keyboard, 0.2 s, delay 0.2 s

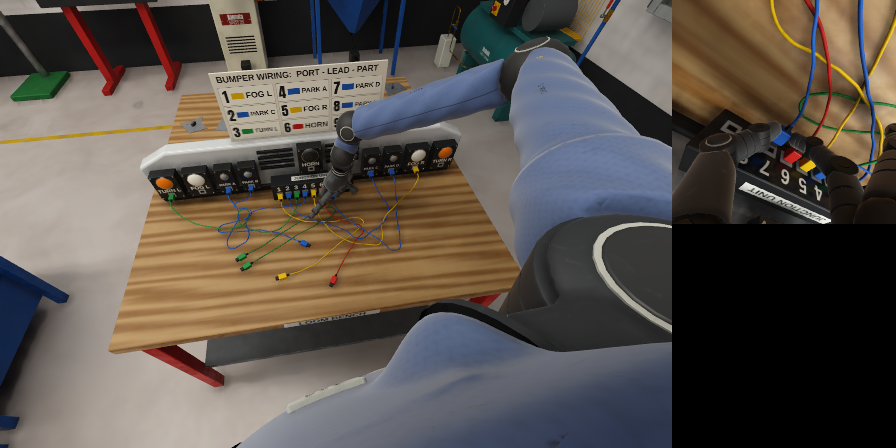R -7 846 773, -11 97 24, -75 8 -66, 64, tips 0 -15 175, 15 126 155, -15 18 178. Base. Head -30 53. Camera 1751, 0 80 60, 100 0 0

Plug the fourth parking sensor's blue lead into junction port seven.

> a1 x15
